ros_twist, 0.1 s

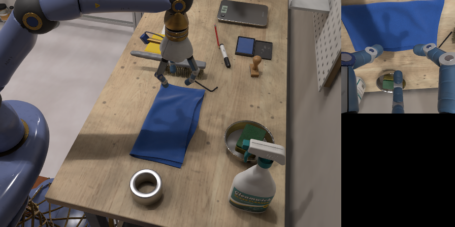R 266 -515 1083, 0 0 -100, 81 -59 0, 57, tips 0 -36 147, 32 18 147, -31 18 146. Camera -402 -661 1723, 63 15 -76, 24 -97 1

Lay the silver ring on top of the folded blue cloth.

twist: {linear: {x: -0.116, y: 0.006, z: -0.035}, angular: {x: 0.00, y: 0.00, z: -0.13}}
gripper: {position: 0.076}
thumb: {thumb_x: 0.000, thumb_y: -0.058, thumb_z: 0.000}
index: {index_x: 0.051, index_y: 0.031, index_z: 0.000}
middle: {middle_x: -0.047, middle_y: 0.026, middle_z: 0.000}
